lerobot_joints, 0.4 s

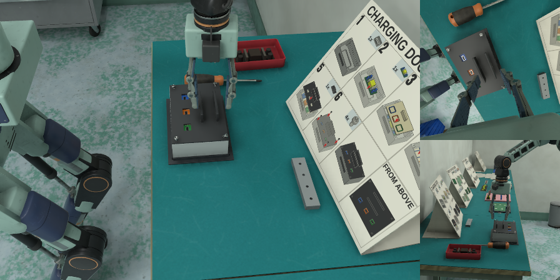R joints 55 52 68 108 -57 62 -47, 495 -59 111, 0 -1 -100, 99 -11 1, 58. Torso joints 355. Base. Camera 435 -707 687, 6 67 -74, 100 -8 0
{"j1.pos": 55.2, "j2.pos": 51.8, "j3.pos": 67.5, "j4.pos": 108.4, "j5.pos": -56.6, "j6.pos": 61.5, "j7.pos": -46.8, "grip.pos": 42, "t1.pos": 355.1, "forward.pos": 0.0, "left.pos": 0.0, "turn_left.pos": 0.0}

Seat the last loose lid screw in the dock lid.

{"j1.pos": 57.3, "j2.pos": 53.1, "j3.pos": 63.7, "j4.pos": 102.7, "j5.pos": -55.4, "j6.pos": 61.7, "j7.pos": -39.7, "grip.pos": 21, "t1.pos": 355.4, "forward.pos": 0.1, "left.pos": 0.0, "turn_left.pos": 0.0}
